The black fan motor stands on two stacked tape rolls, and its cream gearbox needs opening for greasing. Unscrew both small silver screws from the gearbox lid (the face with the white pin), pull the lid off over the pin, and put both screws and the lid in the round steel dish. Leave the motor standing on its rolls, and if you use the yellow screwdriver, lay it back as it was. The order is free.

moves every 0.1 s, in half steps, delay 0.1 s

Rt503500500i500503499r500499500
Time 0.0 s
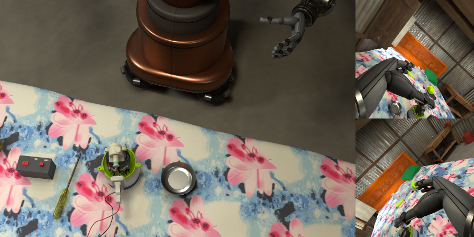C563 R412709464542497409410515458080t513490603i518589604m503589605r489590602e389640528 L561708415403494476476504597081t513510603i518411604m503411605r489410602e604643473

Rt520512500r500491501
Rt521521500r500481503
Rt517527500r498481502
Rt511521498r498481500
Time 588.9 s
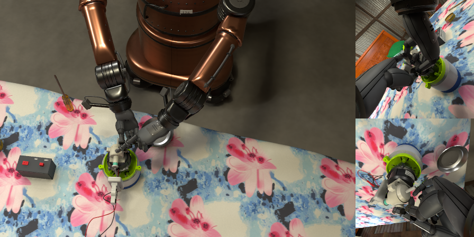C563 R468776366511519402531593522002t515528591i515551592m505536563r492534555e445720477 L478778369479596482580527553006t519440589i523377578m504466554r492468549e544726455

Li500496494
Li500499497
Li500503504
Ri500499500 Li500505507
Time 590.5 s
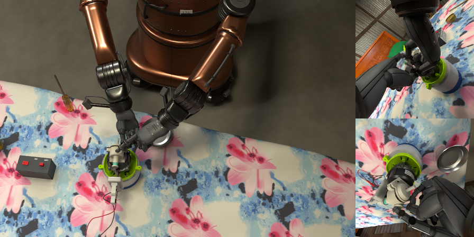C563 R468776366510520402529593522000t515532589i516546591m505536558r492534552e446719477 L478778369478596482580528553005t519440589i523380581m504466554r492468549e544726455

R500496500499500506500t500502500i501496499m500501499r500501498 Li500505506
R500498500500500502500t500503499i501495498
Rm500501499 Li499506506
R500498500t500504498i501494497r500501499 Li499506506
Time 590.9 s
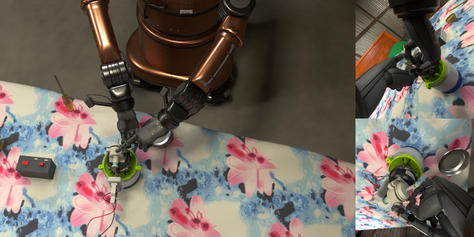C563 R468776366509520402523595522000t515532590i516546591m505537556r492535550e446717476 L478778369478596482580528553005t519440589i523379581m504466554r492468549e544726455

Ri501493496m500500498r500501498 Li499504504
Rm500500498 Li499504504
hold
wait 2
Li500505505
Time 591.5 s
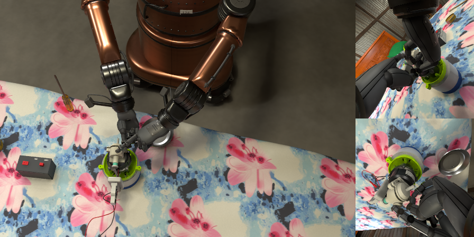C563 R468776366509520402523595522000t515532590i516546591m505537553r492536548e447717476 L478778369478596482580528553005t519440589i522379581m504466554r492468549e544727455

hold
R502496500 Li501506506
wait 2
R500496500500500502500 Li501506507
R500496500501500510500
R502496500502500520500
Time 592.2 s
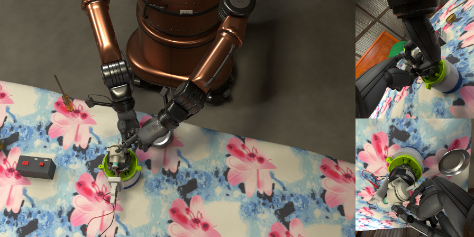C563 R468776366509521403521595522000t515532590i516546591m505537553r492536548e447717476 L478778369478596482580528553005t519440589i523379581m504466554r492468549e544726455

R502496500500500524500
R502496500500500524500 Li500506506
R502496500502500524500 Li499506506
R502496500502500522500 Li499505505
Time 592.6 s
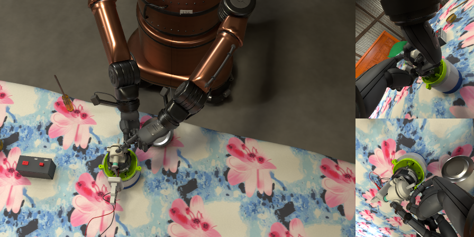C563 R468776366505522403504597523000t515532590i516546592m505537553r492536548e451714475 L478778369478596482580529553005t519440589i523380582m504466554r492468549e545726455

R500496500499500514500 Li499505504
Li500504503
hold
hold
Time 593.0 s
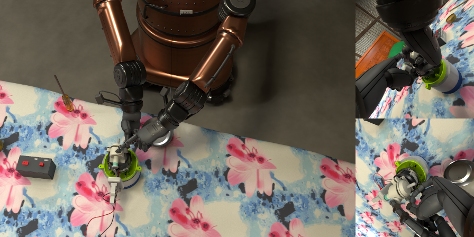C563 R468776366503523403496597522000t515533590i516546592m505537553r492536548e454713474 L478778369478596482580528553005t519440589i522380581m504466554r492468549e544727455

Li501504505
Li501505507
Li502505507
R498496502
Li501507508
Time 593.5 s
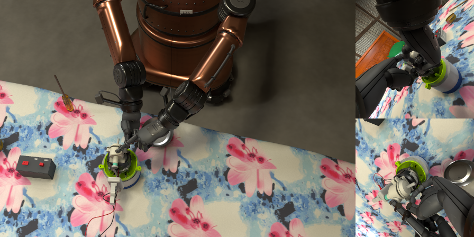C563 R468776366503523403496597522000t515533590i516546592m505537553r492536548e454713474 L478778369478596482580528553005t519440589i523379581m504466554r492468549e544726455

Li501504504
Li500500499
Li500495493
R500496502501500506500 Li499495493
R502496502501500514500 Li499495493
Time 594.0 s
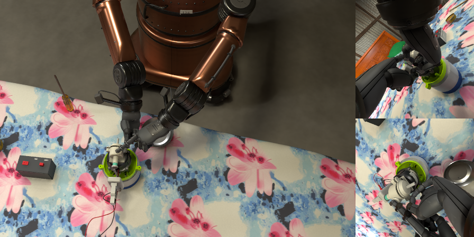C563 R468775366503523403496597522000t515533590i516546592m505537553r492536548e454713474 L478778369478596482580528553006t519440589i523377578m504466554r492468549e545727455

R504498502502500520500 Li499496492
R504498502500500524500 Li500496493
R500498502500500524500 Li501502502
R500498502502500522500 Li501504506
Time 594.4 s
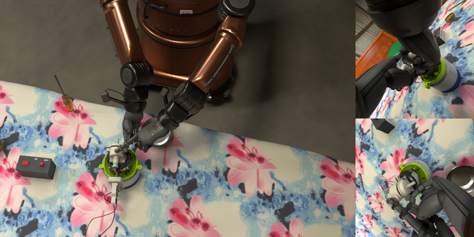C563 R468775366500523403480595523000t515533590i516546592m505537553r492536548e458713474 L478779369479596483580527553008t519440589i522373572m504466554r492468549e544727455

R500498502502500518500
hold
Li501500500
Li501499498
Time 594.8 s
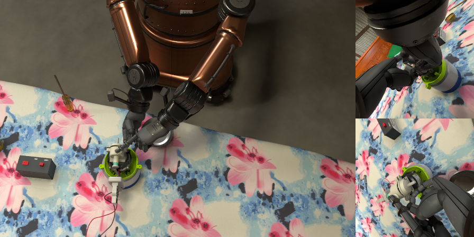C563 R468776366497524403471593523000t515533590i516546592m505537553r492536548e462714474 L478778369479596482580528553007t519440589i523376577m504466554r492468549e544726455

Li501498497
Li501497496
R500498502 Li501497495
Li501500500
R500500504 Li499505506
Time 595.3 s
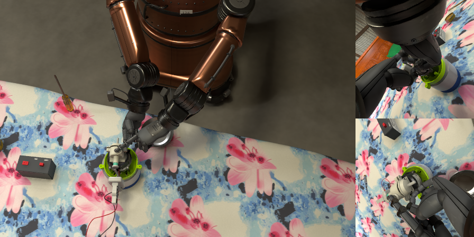C563 R468776366497524403471593523000t515533590i516546592m505537553r492536548e462714473 L478779369479596483580527554008t519440589i524373573m504466554r492468549e544727455

R501500506t499503499i502493495m500500499r500501499 Li499506508
R501498506 Li498505507
Li498507509
R500496502 Li497510511
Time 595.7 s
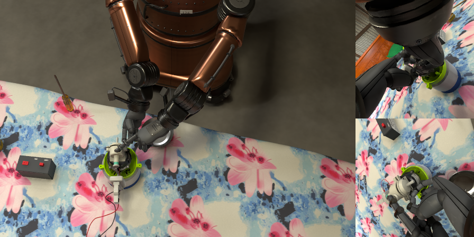C563 R468776367497524403471593523000t514533590i518545591m505537553r492537547e461712473 L478779369479596482580528553006t519440589i523376577m504466554r492468549e544726455

Rt502503497i499494497 Li496513513
hold
Li496512511
hold
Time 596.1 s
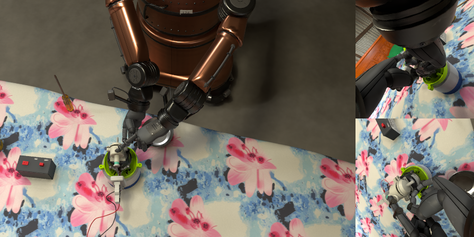C563 R468776367497524403471593523000t514533590i517545591m505537552r492537547e461712473 L477778369478596482580529553005t519440589i522380582m504466554r492468549e544726455

R500496500500500504500 Li497510509
R500496502501500508500 Li498509508
R500494502499500510500t502502498i500495497 Li499508507
R500494502499500510500i500496498 Li500506506
